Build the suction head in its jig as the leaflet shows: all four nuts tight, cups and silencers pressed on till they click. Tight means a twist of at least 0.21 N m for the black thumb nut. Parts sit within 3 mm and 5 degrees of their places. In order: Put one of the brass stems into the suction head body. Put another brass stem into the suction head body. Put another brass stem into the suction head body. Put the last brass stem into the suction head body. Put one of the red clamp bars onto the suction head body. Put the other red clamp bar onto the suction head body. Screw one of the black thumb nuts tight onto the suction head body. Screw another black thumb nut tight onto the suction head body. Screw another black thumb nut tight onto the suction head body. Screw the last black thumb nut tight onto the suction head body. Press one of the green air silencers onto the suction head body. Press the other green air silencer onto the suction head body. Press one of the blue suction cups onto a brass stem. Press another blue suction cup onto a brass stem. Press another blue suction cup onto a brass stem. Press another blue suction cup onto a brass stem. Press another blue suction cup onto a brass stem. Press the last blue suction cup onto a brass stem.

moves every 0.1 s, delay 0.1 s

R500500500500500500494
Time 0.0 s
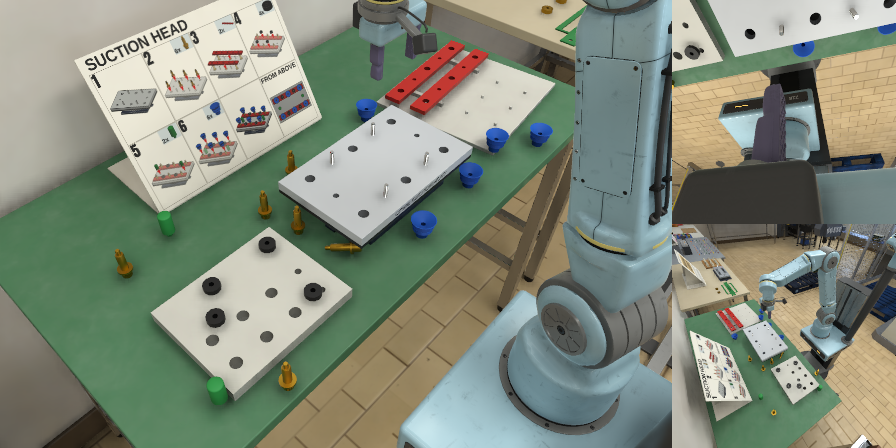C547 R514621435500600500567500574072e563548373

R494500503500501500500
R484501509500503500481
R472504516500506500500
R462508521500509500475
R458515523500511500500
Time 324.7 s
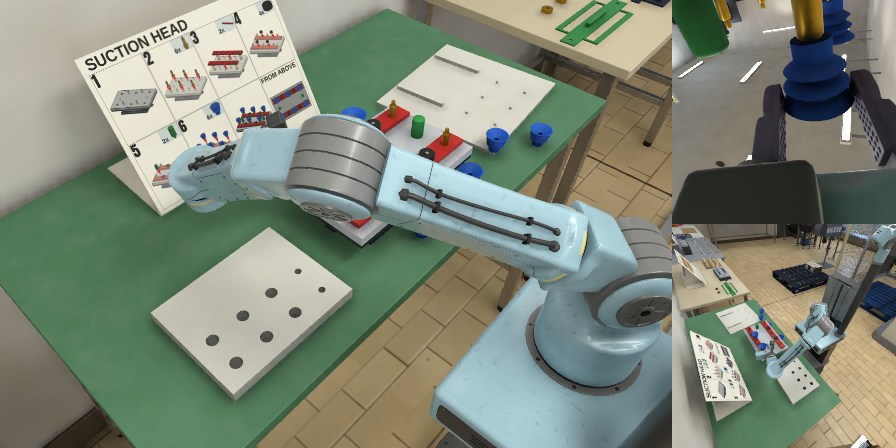C547 R491656433583516553446502584043e500602362

R500499499500500500511
hold
hold
R500500499500500500503
R501500498
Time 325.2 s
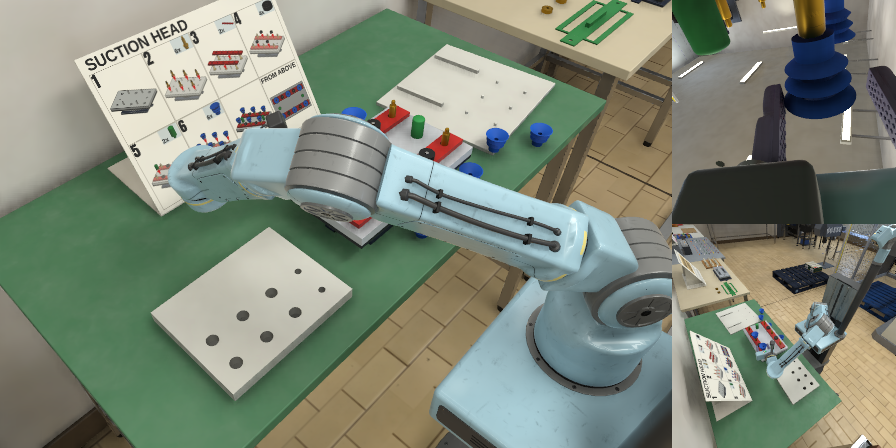C547 R491656433583517553446502584054e500602362

R501496498
R501489499
R505483501500501504500
R511479505501502512500
R523482511501502517500
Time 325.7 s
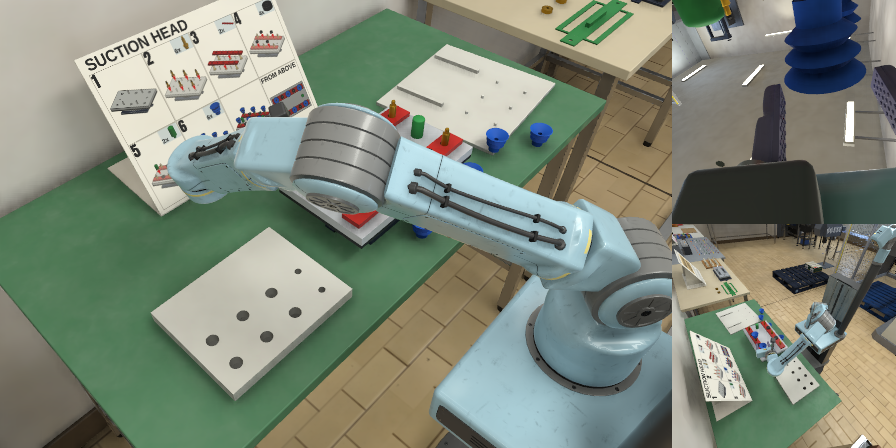C547 R492652432583518552447500585057e502598361

R535491516501503518504
R542498519501504518500
R544501520501505518500
R544502520501505518500
R544503520501506519500
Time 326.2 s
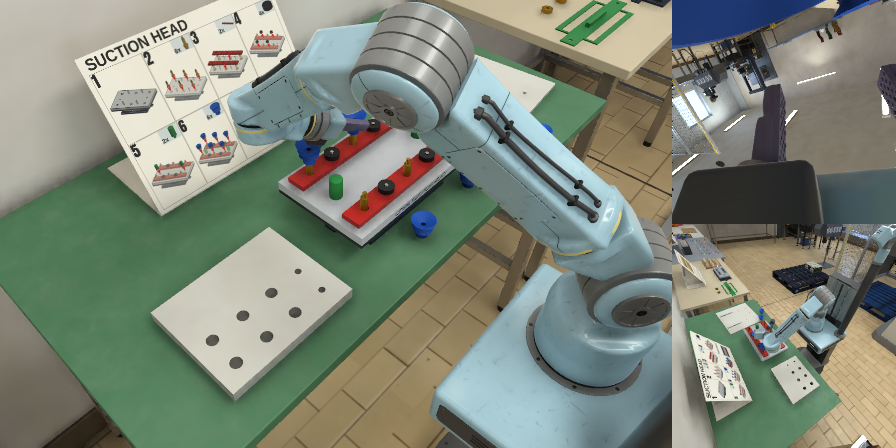C547 R513647442575547547457481588061e517576369

R544502520500506518500e533473515
R543502520500507518500
R542502519500507518503
R544502520499508517500
R544501519499508517496
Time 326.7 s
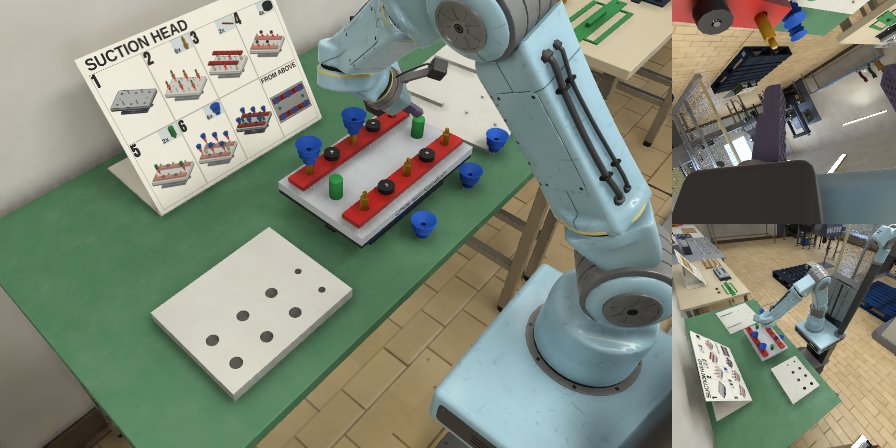C547 R536649453560570538477470592064e535562378

R543501519498509517500
R543501519498509516497
R543502520498509516500
R542502519497510516500
R543501519496510516500
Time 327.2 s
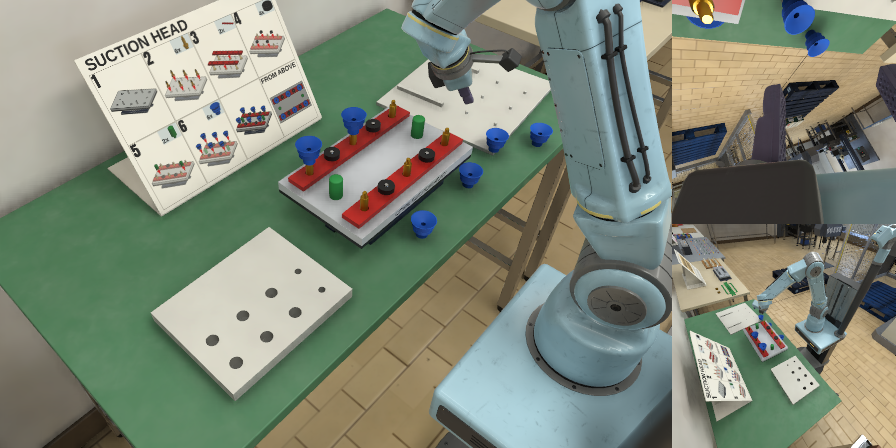C547 R560650464541587526503470595060e554554388

R538505518496510515500
R532512514496511515500
R522523510495511515500
R513533506494511515500
R504541502494511514500
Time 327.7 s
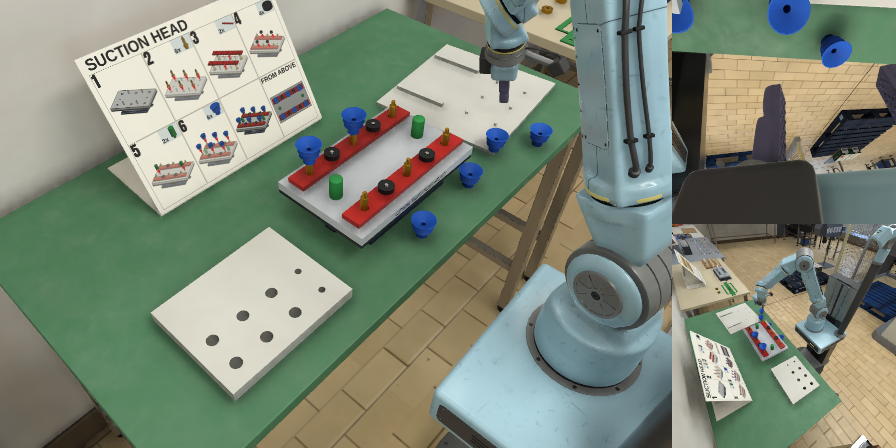C547 R577658472519598511530484594060e568554401

R499546499494511513500
R498543499495510511500
R499534499496506507500
R499521499498503504500
R499509500
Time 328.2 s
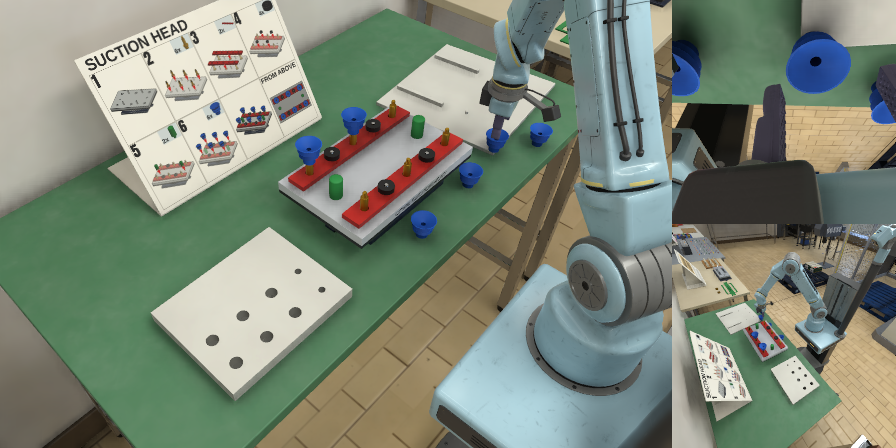C547 R577678472502600500546499589060e573563419

hold
hold
R500507500500500499500
R500513500500500499494
R500514501
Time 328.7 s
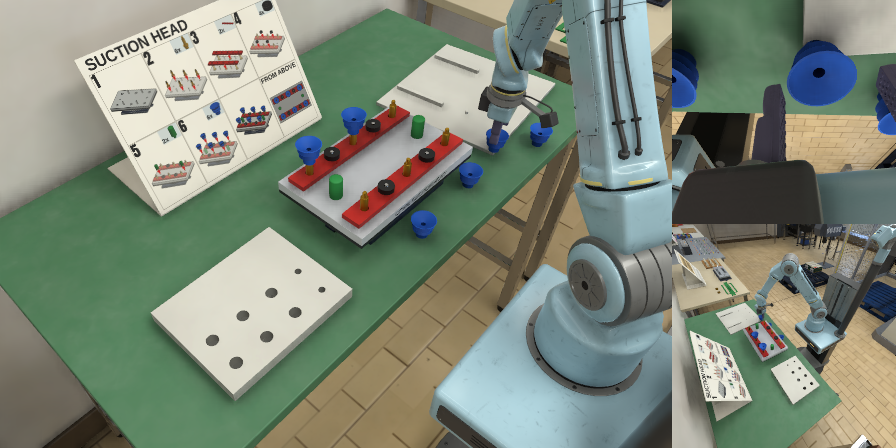C547 R577681472501600500547500588060e573565422

R501511501
R501506501
R500502501
hold
R500500500500500500460
R500500500500500500460
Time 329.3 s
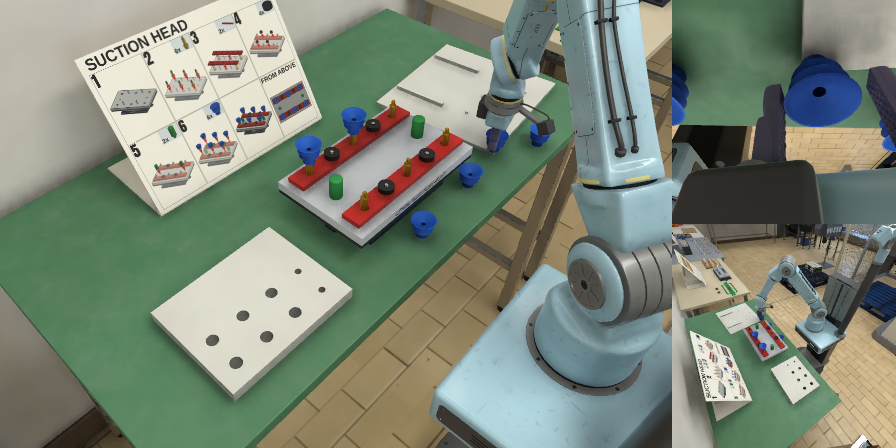C547 R577686472501600500547500588054e573568425

R500500500500500500460
R500500500500500500460
R500500500500500500490
R500500500500500500490
R500498500500500500490
